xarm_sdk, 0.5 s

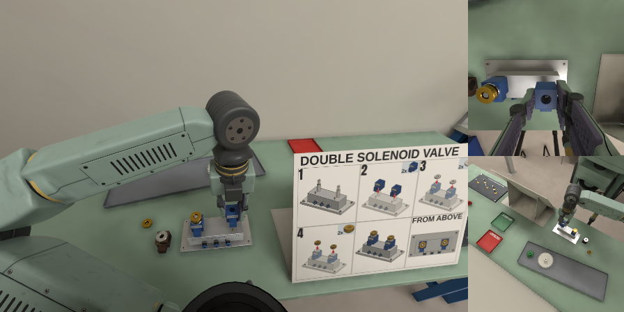R 473 8 109, 0 0 -100, 10 -99 0, 29. Base. Camera 241 1 475, 77 1 -64, 1 -100 0
arm.set_servo_cartesian([473.0, 8.0, 108.5, -180.0, -0.2, 5.8])
arm.set_gripper_position(208)
base.move(0.0, 0.0, 0.0)

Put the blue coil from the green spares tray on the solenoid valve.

arm.set_servo_cartesian([472.4, 7.9, 95.5, -180.0, -0.2, 5.8])
arm.set_gripper_position(168)
base.move(0.1, -0.1, 0.0)
